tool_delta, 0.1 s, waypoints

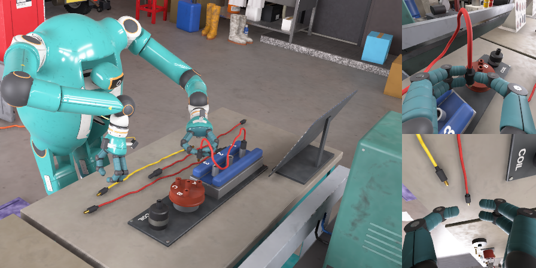R -213 819 1246, -17 96 -22, 69 -5 -72, 32, tips 0 -25 129, 12 25 131, -12 24 131. L 73 759 1341, 7 40 -91, -100 2 -7, 11, tips 0 16 130, 12 -12 129, -12 -12 130. Base. Camera 922, 4 45 89, 100 -10 0

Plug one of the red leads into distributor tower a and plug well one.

R459496549504484493501t500500500i500500500m500500500 L512500559500500500489t500486492i500510494m500513492 B500500500
